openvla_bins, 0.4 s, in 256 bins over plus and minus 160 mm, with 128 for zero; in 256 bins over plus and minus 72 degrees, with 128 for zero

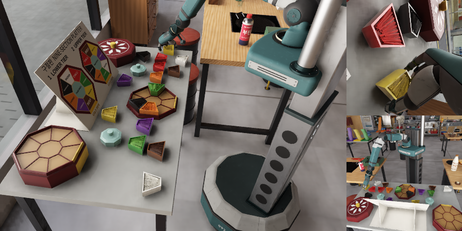R -29 -387 1580, 16 34 93, -99 5 16, 52, tips 15 1 125, 15 93 126, 6 44 74. Base. Camera 793, 3 -75 -67

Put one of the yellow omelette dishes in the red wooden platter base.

128 129 128 128 128 128 116 128 135 128 128 121 128 128 128 128 128 128 128
